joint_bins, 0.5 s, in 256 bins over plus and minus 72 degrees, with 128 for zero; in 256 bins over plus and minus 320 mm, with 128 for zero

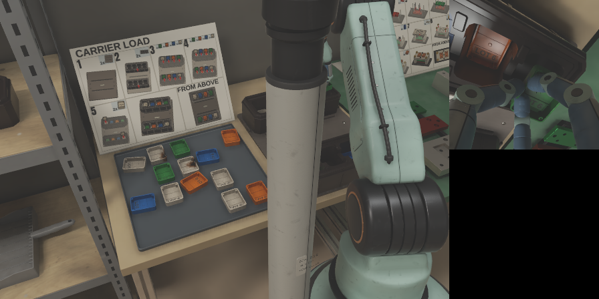R joints 21 43 68 -5 59 73, 569 -255 96, -1 -13 -99, -1 -99 13, 8, tips 0 -8 145, 12 5 147, -13 5 146. Torso joints 280. Base. Camera -282 371 744, 70 -26 -67, -37 -93 -2

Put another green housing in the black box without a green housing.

128 130 128 128 125 129 0 128 128 128 128 128 128 128 128 128 128 128 128 128
